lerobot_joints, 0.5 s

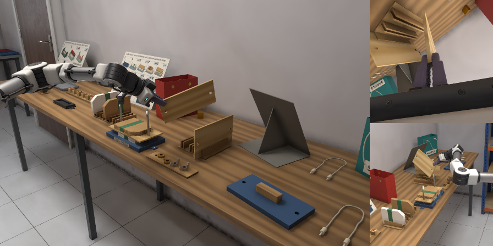R joints -20 96 83 111 -47 -77 -49, 782 -336 204, 76 -30 -58, 56 75 35, 6. Torso joints 555. Base. Camera -130 -950 550, 81 46 -37, 49 -87 -1
{"j1.pos": -20.0, "j2.pos": 96.4, "j3.pos": 82.6, "j4.pos": 110.7, "j5.pos": -47.0, "j6.pos": -76.8, "j7.pos": -48.8, "grip.pos": 5, "t1.pos": 554.9, "forward.pos": 0.0, "left.pos": 0.0, "turn_left.pos": 0.0}

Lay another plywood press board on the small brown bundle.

{"j1.pos": -43.1, "j2.pos": 94.6, "j3.pos": 91.6, "j4.pos": 127.6, "j5.pos": -16.8, "j6.pos": -55.4, "j7.pos": -37.6, "grip.pos": 0, "t1.pos": 554.8, "forward.pos": -0.1, "left.pos": 0.1, "turn_left.pos": 0.0}
